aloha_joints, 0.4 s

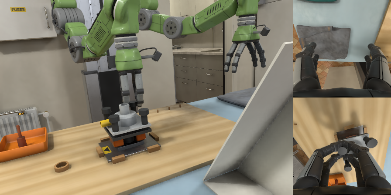R joints -12 14 24 77 115 154 141, 534 -99 117, 0 0 -100, 97 -23 0, 0, tips 18 -5 145, 18 4 146, -18 5 146, -18 -4 146. L joints 25 -7 67 52 122 146 -174, 478 386 153, 0 0 -100, 0 -100 0, 126, tips 18 74 147, 18 -74 147, -18 -74 147, -18 74 147. Torso joints 812. Base. Camera 1091 -290 280, -89 38 -25, 41 91 -9
[0.444, -0.130, 1.166, 0.914, 2.123, 2.544, -3.033, 1.00, 0.018, 0.074, 0.147, 0.018, -0.074, 0.147, -0.018, -0.074, 0.147, -0.018, 0.074, 0.147, -0.216, 0.238, 0.419, 1.351, 2.001, 2.686, 2.453, 0.00, 0.018, -0.005, 0.145, 0.018, 0.004, 0.146, -0.018, 0.005, 0.146, -0.018, -0.004, 0.146, 0.812, 0.000, 0.000, 0.000]

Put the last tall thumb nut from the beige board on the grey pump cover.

[0.444, -0.130, 1.166, 0.914, 2.123, 2.544, -3.033, 1.00, 0.018, 0.074, 0.147, 0.018, -0.074, 0.147, -0.018, -0.074, 0.147, -0.018, 0.074, 0.147, -0.216, 0.235, 0.430, 1.340, 2.003, 2.684, 2.744, 0.00, 0.019, 0.025, 0.123, 0.018, -0.038, 0.110, -0.018, -0.039, 0.108, -0.018, 0.040, 0.108, 0.812, 0.000, 0.000, 0.000]
